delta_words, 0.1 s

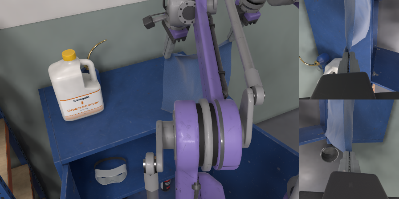R 264 465 852, -15 92 35, -37 -38 85, 2. L 41 464 756, -15 93 35, 37 38 -85, 2. Camera 1680, -2 65 76, 100 3 0

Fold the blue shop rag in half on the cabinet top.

R right 2 down 1 near 5 close 1 L right 3 near 5 close 1
